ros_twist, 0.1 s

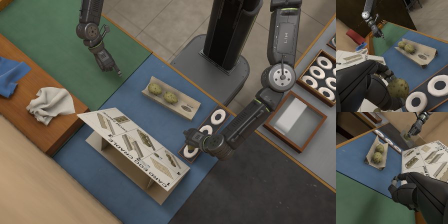R 552 -201 92, 0 0 -100, 24 97 0, 0, tips 27 66 79, 24 92 102, 5 34 54, -8 32 49, -18 31 46. L 583 278 148, 0 0 -100, -5 100 0, 39, tips 13 -11 105, 20 -63 106, 6 -63 105, -8 -36 47, -18 -35 43. Base. Camera 890 391 1419, -24 -20 -95, -64 77 1

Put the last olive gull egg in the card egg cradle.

right_twist: {linear: {x: 0.000, y: 0.000, z: 0.000}, angular: {x: 0.00, y: 0.00, z: 0.00}}
right_gripper: {position: 0.000}
right_thumb: {thumb_x: 0.000, thumb_y: 0.000, thumb_z: 0.000}
right_index: {index_x: 0.000, index_y: 0.000, index_z: 0.000}
right_middle: {middle_x: 0.000, middle_y: 0.000, middle_z: 0.000}
right_ring: {ring_x: 0.000, ring_y: 0.000, ring_z: 0.000}
right_little: {little_x: 0.000, little_y: 0.000, little_z: 0.000}
left_twist: {linear: {x: -0.028, y: -0.032, z: -0.014}, angular: {x: 0.00, y: 0.01, z: 0.36}}
left_gripper: {position: 0.024}
left_thumb: {thumb_x: 0.000, thumb_y: 0.000, thumb_z: 0.000}
left_index: {index_x: 0.000, index_y: 0.000, index_z: 0.000}
left_middle: {middle_x: 0.000, middle_y: 0.000, middle_z: 0.000}
left_ring: {ring_x: 0.000, ring_y: 0.000, ring_z: 0.000}
left_little: {little_x: 0.000, little_y: 0.000, little_z: 0.000}
cmd_vel: {linear: {x: 0.000, y: 0.000}, angular: {z: 0.00}}
